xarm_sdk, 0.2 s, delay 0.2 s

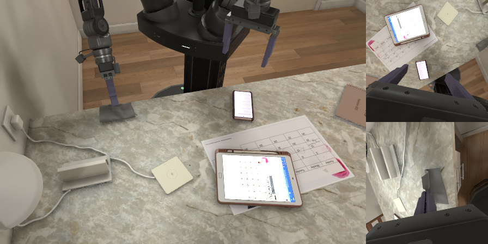R 544 -25 67, 37 44 -82, -53 -63 -57, 2. L 355 357 306, 0 0 -100, 0 -100 0, 110. Camera 1011 530 774, -56 -32 -76, -51 86 2
right.set_servo_cartesian([543.7, -25.2, 67.1, -145.1, -0.1, -40.3])
right.set_gripper_position(15)
left.set_servo_cartesian([355.0, 357.4, 305.9, 179.9, 0.1, 0.0])
left.set_gripper_position(850)

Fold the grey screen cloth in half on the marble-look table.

right.set_servo_cartesian([540.7, -28.2, 62.9, -143.5, -0.1, -40.0])
right.set_gripper_position(0)
left.set_servo_cartesian([355.0, 357.4, 305.8, 180.0, 0.1, 0.0])
